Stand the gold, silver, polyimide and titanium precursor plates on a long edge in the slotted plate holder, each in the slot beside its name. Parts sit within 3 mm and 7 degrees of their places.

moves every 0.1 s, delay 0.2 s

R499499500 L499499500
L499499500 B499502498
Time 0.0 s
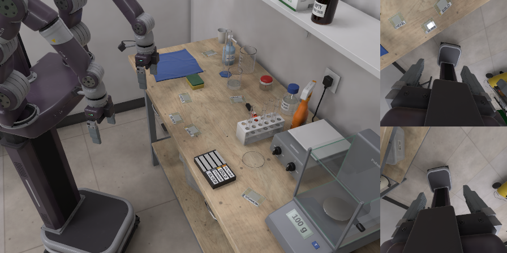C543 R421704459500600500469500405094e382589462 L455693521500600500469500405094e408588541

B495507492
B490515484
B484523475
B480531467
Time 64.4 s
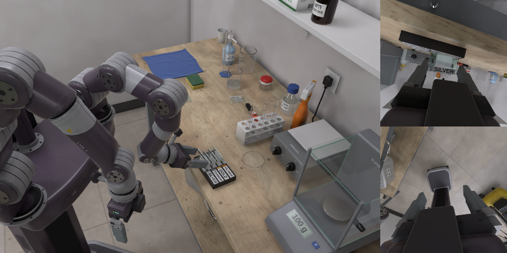C543 R455703370500600500468500405094e415589372 L505741463579550534456508589074e480647433

L499505498505500503500
L499506498504500502500
L500506499
L500505500
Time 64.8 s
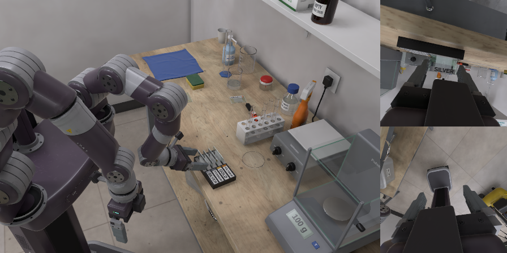C543 R455703370500600500468500405094e415589372 L505743463578550538456501590074e479649430

L499503501
L499502500
L499501500
L499501500500500501500
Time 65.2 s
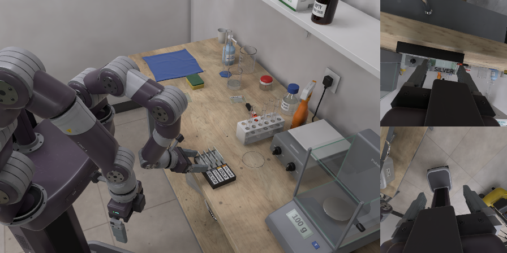C543 R455703370500600500468500405094e415589372 L506745463578550538456500590074e479651430

hold
hold
L499500501499500500520
hold
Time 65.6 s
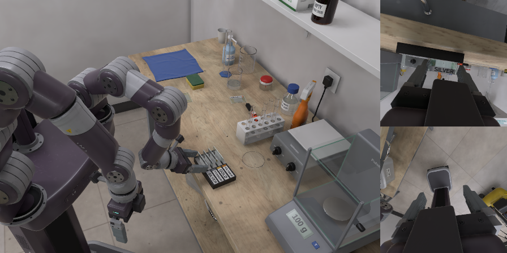C543 R455703370500600500468500405094e415589372 L506745463578550539456499590074e479651430

hold
L499499500
L498498499
L496494499
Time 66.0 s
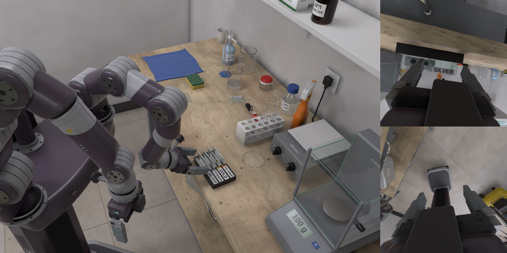C543 R455703370500600500468500405094e415589372 L506745463578550538456500590094e479651430

L494488498
L491480496
L489471494
L488462493
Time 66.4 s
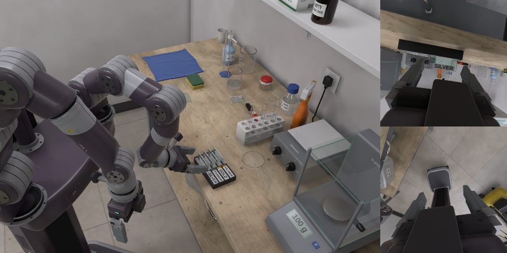C543 R455703370500600500468500405094e415589372 L503740462577550538456500590094e477646428

L488458494
L490462496
L492469498
L495478499
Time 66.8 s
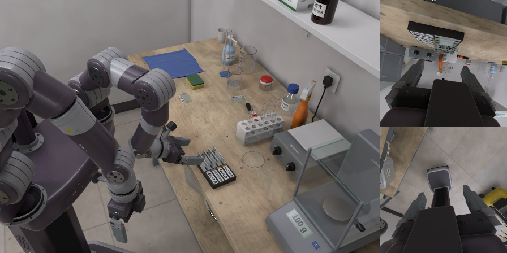C543 R455703370500600500468500405094e415589372 L499724459578551538456500590094e469630425

L497487499
L498494500
hold
hold
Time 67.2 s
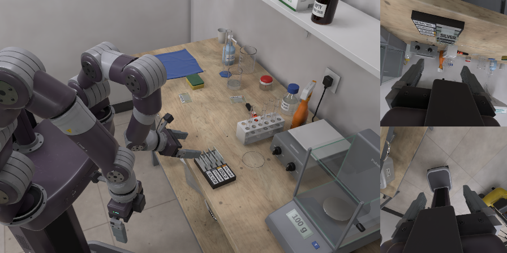C543 R455703370500600500468500405094e415589372 L497718459577550538456500590094e466623425

hold
hold
hold
hold
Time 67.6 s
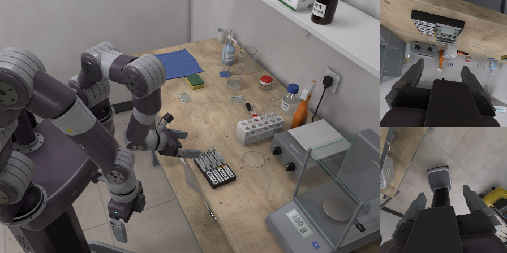C543 R455703370500600500468500405094e415589372 L497718459577550538456500590094e466623425

hold
hold
hold
hold
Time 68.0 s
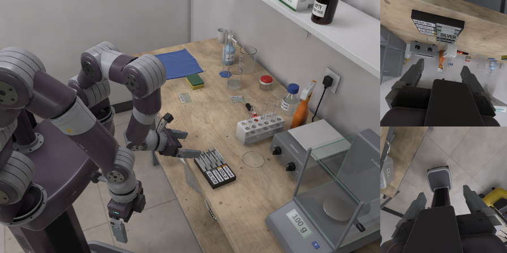C543 R455703370500600500468500405094e415589372 L497718459578550538456500590094e466623425

done
